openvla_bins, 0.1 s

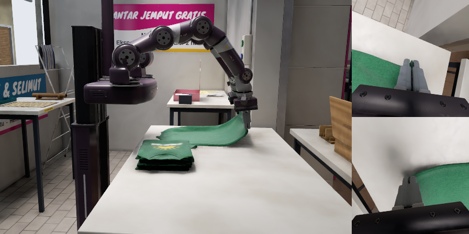R 313 39 1452, 12 97 21, -99 10 8, 3. L 340 -33 1775, 18 75 64, 97 -23 0, 6. Base. Camera 400, 1 -98 -18

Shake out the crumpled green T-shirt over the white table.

131 132 128 128 128 129 0 131 132 129 127 129 131 10 128 128 128
